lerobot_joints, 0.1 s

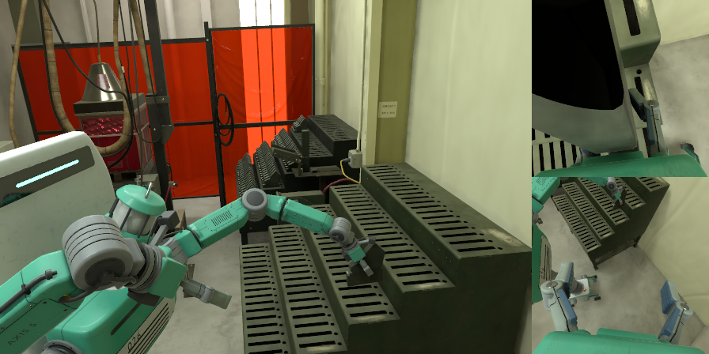R joints 163 47 60 84 -22 -80 155, 420 -236 1629, 26 69 -68, 92 -39 -3, 116. L joints 119 49 37 64 105 43 31, 698 619 1152, 50 18 -85, 35 -94 1, 26. Torso joints 480. Base. Camera 700 -746 2025, -27 90 -33, 96 27 -5
{"right_j1.pos": 162.5, "right_j2.pos": 47.4, "right_j3.pos": 60.3, "right_j4.pos": 83.6, "right_j5.pos": -22.1, "right_j6.pos": -79.9, "right_j7.pos": 154.7, "right_grip.pos": 100, "left_j1.pos": 118.7, "left_j2.pos": 49.1, "left_j3.pos": 36.6, "left_j4.pos": 64.0, "left_j5.pos": 104.7, "left_j6.pos": 43.0, "left_j7.pos": 30.9, "left_grip.pos": 23, "t1.pos": 479.6, "forward.pos": 0.0, "left.pos": 0.0, "turn_left.pos": 0.0}

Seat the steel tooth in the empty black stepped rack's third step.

{"right_j1.pos": 162.6, "right_j2.pos": 47.4, "right_j3.pos": 60.3, "right_j4.pos": 83.6, "right_j5.pos": -22.1, "right_j6.pos": -79.9, "right_j7.pos": 154.7, "right_grip.pos": 100, "left_j1.pos": 118.9, "left_j2.pos": 49.0, "left_j3.pos": 35.9, "left_j4.pos": 65.4, "left_j5.pos": 103.4, "left_j6.pos": 41.8, "left_j7.pos": 32.9, "left_grip.pos": 0, "t1.pos": 480.2, "forward.pos": 0.0, "left.pos": 0.0, "turn_left.pos": 0.0}
